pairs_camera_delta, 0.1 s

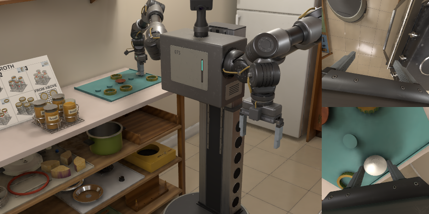R -129 -227 2489, 3 92 39, -30 -37 88, 64. L 308 96 1204, 4 92 39, 70 26 -66, 110. Base. Camera 801, -4 -92 -39

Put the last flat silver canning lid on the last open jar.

R: position x=+0 y=-5 z=-2 grip=-2 | L: position x=+0 y=+0 z=+0 | base forward=+0 left=+0 turn_left=+0.0
